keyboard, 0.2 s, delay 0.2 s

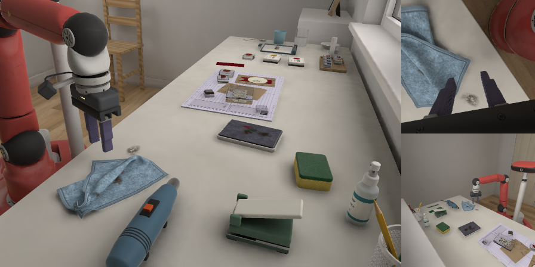R -204 344 595, 0 100 0, -73 0 68, 42. Camera 1134, 2 47 88, 100 -3 0

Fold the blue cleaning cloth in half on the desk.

> a1 f16 s3 q1
